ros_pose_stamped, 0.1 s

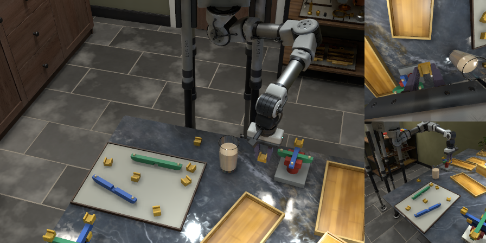R 759 129 167, 0 0 -100, -35 -94 0, 29. Base. Camera 1881 -45 1358, -73 -6 -68, -5 100 -4
pose: {position: {x: 0.7589, y: 0.1292, z: 0.1672}, orientation: {x: 0.984, y: -0.178, z: 0.001, w: 0.001}}
gripper: {position: 0.0291}
base: {forward: 0.0000, left: 0.0000, turn_left: 0.000}

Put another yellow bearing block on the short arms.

pose: {position: {x: 0.7514, y: 0.1809, z: 0.1752}, orientation: {x: 0.985, y: -0.174, z: 0.001, w: 0.001}}
gripper: {position: 0.0194}
base: {forward: -0.0001, left: 0.0001, turn_left: 0.000}
